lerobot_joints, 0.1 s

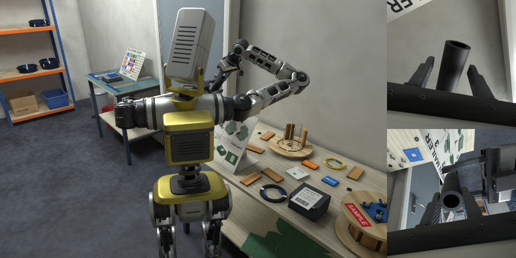R joints 120 72 -79 126 106 -85 29, 378 -222 1215, 49 29 -82, -50 86 0, 37. L joints 72 10 -80 114 2 -42 35, 406 -205 1170, 50 -87 0, 71 41 58, 62. Torso joints 441. Base. Camera -932 86 1620, 88 -11 -46, -13 -99 -2
{"right_j1.pos": 120.3, "right_j2.pos": 72.5, "right_j3.pos": -78.9, "right_j4.pos": 125.9, "right_j5.pos": 105.9, "right_j6.pos": -84.9, "right_j7.pos": 28.8, "right_grip.pos": 34, "left_j1.pos": 72.2, "left_j2.pos": 10.1, "left_j3.pos": -79.5, "left_j4.pos": 113.8, "left_j5.pos": 1.6, "left_j6.pos": -42.3, "left_j7.pos": 34.9, "left_grip.pos": 57, "t1.pos": 441.2, "forward.pos": 0.0, "left.pos": 0.0, "turn_left.pos": 0.0}

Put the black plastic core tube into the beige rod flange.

{"right_j1.pos": 119.6, "right_j2.pos": 73.6, "right_j3.pos": -78.9, "right_j4.pos": 124.6, "right_j5.pos": 105.8, "right_j6.pos": -85.0, "right_j7.pos": 26.2, "right_grip.pos": 25, "left_j1.pos": 72.2, "left_j2.pos": 10.1, "left_j3.pos": -79.5, "left_j4.pos": 113.8, "left_j5.pos": 1.5, "left_j6.pos": -42.3, "left_j7.pos": 34.9, "left_grip.pos": 57, "t1.pos": 441.2, "forward.pos": 0.0, "left.pos": 0.0, "turn_left.pos": 0.0}
